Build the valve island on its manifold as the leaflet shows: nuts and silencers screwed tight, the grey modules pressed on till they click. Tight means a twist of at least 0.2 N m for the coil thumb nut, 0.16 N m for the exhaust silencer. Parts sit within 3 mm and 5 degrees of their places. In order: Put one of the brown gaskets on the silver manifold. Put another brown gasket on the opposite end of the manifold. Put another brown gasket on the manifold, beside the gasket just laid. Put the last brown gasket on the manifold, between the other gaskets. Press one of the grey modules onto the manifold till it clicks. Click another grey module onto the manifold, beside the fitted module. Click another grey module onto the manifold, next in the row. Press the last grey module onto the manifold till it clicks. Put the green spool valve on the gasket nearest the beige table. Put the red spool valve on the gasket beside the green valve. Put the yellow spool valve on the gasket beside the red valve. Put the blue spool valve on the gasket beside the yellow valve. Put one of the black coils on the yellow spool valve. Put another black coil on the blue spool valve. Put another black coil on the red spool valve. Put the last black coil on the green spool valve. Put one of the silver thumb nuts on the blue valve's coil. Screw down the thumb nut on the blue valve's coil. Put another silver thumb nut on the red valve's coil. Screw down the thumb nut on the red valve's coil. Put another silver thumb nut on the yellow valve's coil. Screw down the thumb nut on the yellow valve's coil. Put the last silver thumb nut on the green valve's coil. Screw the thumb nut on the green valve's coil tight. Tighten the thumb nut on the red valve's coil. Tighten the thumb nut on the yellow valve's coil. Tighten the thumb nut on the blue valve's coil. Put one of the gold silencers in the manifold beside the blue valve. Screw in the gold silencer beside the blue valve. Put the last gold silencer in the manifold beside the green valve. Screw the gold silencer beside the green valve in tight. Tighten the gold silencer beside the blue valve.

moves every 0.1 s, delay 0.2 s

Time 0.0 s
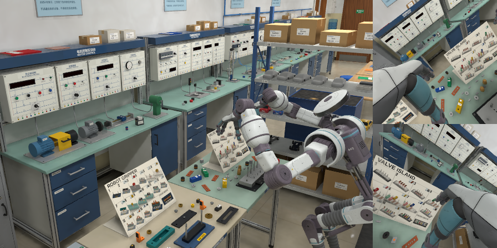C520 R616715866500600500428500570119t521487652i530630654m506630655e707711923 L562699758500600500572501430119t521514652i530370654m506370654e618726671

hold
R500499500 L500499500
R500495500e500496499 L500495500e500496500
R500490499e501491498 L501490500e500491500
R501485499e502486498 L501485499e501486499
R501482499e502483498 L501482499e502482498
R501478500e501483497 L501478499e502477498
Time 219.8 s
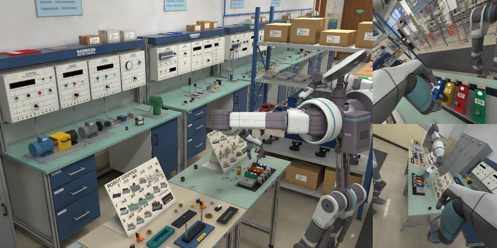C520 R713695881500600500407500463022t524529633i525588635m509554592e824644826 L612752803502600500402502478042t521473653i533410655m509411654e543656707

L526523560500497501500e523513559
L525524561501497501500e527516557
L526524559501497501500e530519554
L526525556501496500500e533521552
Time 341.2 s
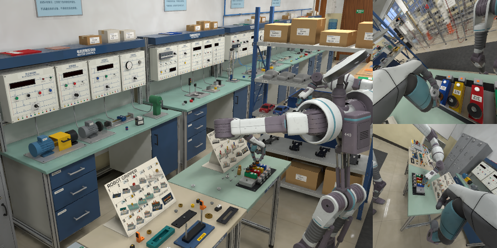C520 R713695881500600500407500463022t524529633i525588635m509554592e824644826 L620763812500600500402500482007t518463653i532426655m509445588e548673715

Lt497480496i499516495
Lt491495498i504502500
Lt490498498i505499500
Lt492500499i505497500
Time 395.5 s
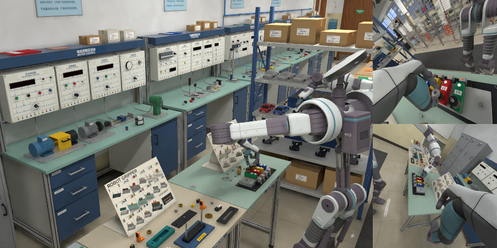C520 R713696881500600500407500463022t524529633i525588635m509554592e824644826 L605762791500600500402500482005t513461652i532426655m509445587e542671691

Lt497496500i504504500
Lt496499500i504501500
Lt495501500i504499500
Lt498503500i501497499
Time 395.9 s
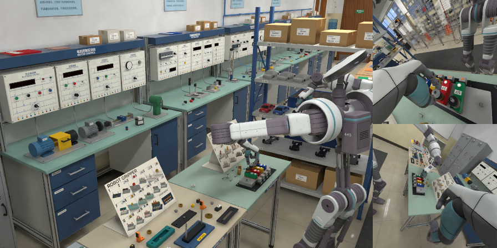C520 R713696881500600500407500463022t524529633i525588635m509554592e824644826 L605762791500600500402500482000t506457653i539430655m509445587e542671691

Lt505508500i495493499
Lt513510500i488491500
Lt517509500i484492500
Lt514503500i488497500
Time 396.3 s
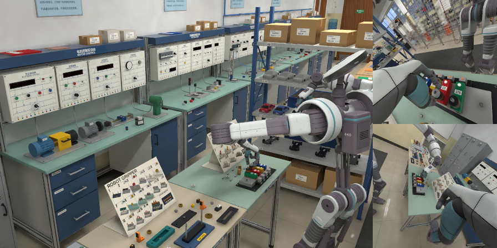C520 R713696881500600500407500463022t524529633i525588635m509554592e824644826 L605762791500600500402500482006t507461653i537425654m509445587e542671692

Lt508495499i495505499
Lt503487498i500513498
Lt501483497i502517497
Lt497485496i502516496
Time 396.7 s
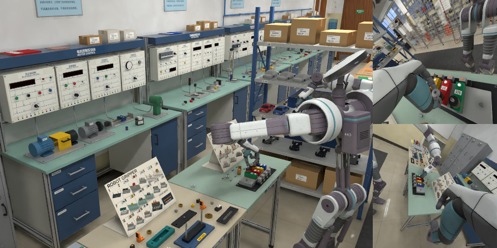C520 R713696881500600500407500463022t524529633i525588635m509554592e824644826 L605762791500600500402500482010t523464653i524423654m509445587e542671692

Lt497485496i503515495
Lt497484496i504516495
Lt497483496i505516495
Lt497482496i505516495
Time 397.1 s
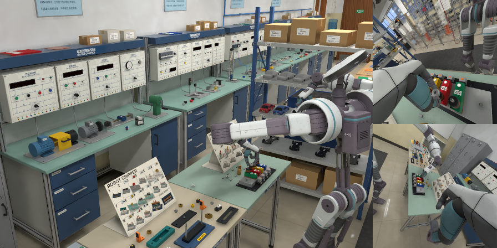C520 R713696881500600500407500463022t524529633i525588635m509554592e824644826 L605762791500600500402500482009t520464653i524424655m509445587e542671692

Lt498481497i504517495
Lt500481497i503518495
Lt501481497i501518495
Lt503481497i499517495
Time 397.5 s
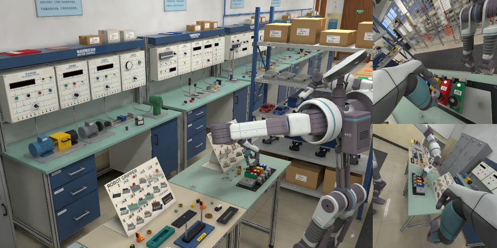C520 R713695881500600500407500463022t524529633i525588635m509554592e824644826 L605762791500600500402500482003t511460653i534427655m509445587e542671691

Lt496498500i503502500
Lt495501500i504499500
Lt496503500i503498500
Lt502506500i499495500
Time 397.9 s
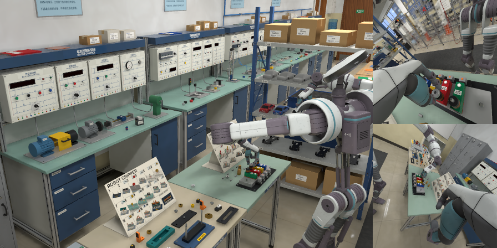C520 R713696881500600500407500463022t524529633i525588635m509554592e824644826 L605762791500600500402500482000t506456653i539430655m509445587e542671691

Lt510509500i491491500
Lt517509500i485491500
Lt516507500i486494500
Lt510499499i492502499
